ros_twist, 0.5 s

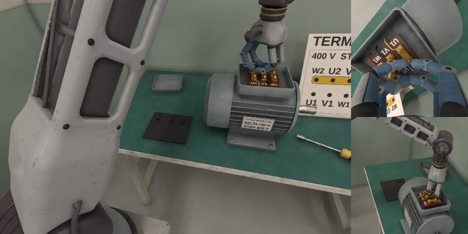R 849 -312 229, 1 0 -100, 63 78 0, 4, tips 19 -10 130, 18 10 131, -18 6 129, -18 -6 130. Base. Camera 275 -215 535, 70 23 -68, 25 -96 -7

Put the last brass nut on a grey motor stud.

twist: {linear: {x: -0.010, y: -0.010, z: 0.002}, angular: {x: -0.20, y: -0.03, z: -0.66}}
gripper: {position: 0.000}
thumb: {thumb_x: 0.000, thumb_y: 0.000, thumb_z: 0.000}
index: {index_x: 0.000, index_y: 0.000, index_z: 0.000}
middle: {middle_x: 0.000, middle_y: 0.000, middle_z: 0.000}
ring: {ring_x: 0.000, ring_y: 0.000, ring_z: 0.000}
cmd_vel: {linear: {x: 0.000, y: 0.000}, angular: {z: 0.000}}
